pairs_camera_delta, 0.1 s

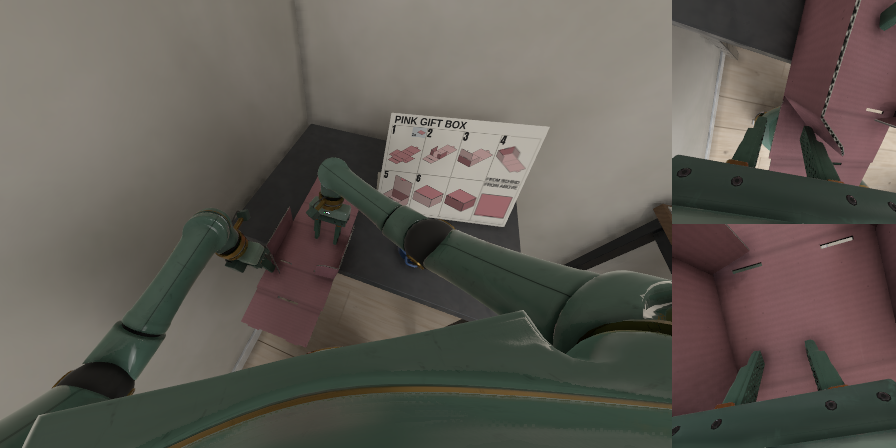R -29 40 693, -12 79 60, -94 -29 19, 50. L -202 116 623, 26 50 83, 92 13 -37, 41. Base. Camera 1461, 0 -57 -82

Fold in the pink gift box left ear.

R: position x=+2 y=+6 z=+6 rotation rx=-0.2 ry=+0.3 rz=+0.2 grip=+1 | L: position x=+3 y=-5 z=+3 rotation rx=+0.2 ry=-0.8 rz=+0.6 grip=+3
